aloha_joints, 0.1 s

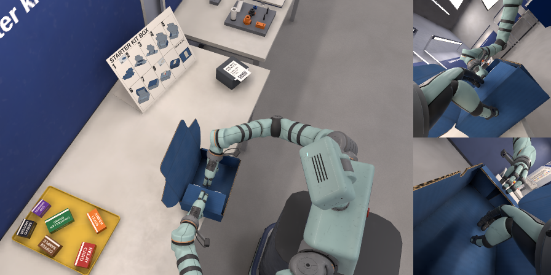R joints 63 35 -34 96 106 -94 -4, 525 -37 816, 1 4 -100, 6 100 4, 24, tips 13 22 105, 18 58 105, 3 58 106. L joints 93 74 -91 106 -15 35 75, 506 91 876, 4 -51 -86, -7 85 -52, 60, tips 13 -3 104, 18 -75 105, 3 -76 105. Torso joints 143. Base. Camera 321 509 2137, 19 -47 -86, -92 -38 0
[1.617, 1.289, -1.580, 1.855, -0.265, 0.619, 1.315, 0.75, 0.013, -0.003, 0.104, 0.018, -0.075, 0.105, 0.003, -0.076, 0.105, 1.094, 0.611, -0.588, 1.680, 1.851, -1.636, -0.064, 0.29, 0.013, 0.022, 0.105, 0.018, 0.058, 0.105, 0.003, 0.058, 0.106, 0.143, 0.000, 0.000, 0.000]

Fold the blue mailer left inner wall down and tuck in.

[1.732, 1.274, -1.685, 1.862, -0.338, 0.591, 1.434, 0.74, 0.012, -0.002, 0.105, 0.017, -0.075, 0.105, 0.003, -0.076, 0.105, 1.081, 0.605, -0.584, 1.674, 1.843, -1.626, -0.081, 0.26, 0.014, 0.024, 0.105, 0.018, 0.057, 0.105, 0.003, 0.058, 0.106, 0.142, 0.000, 0.000, 0.000]
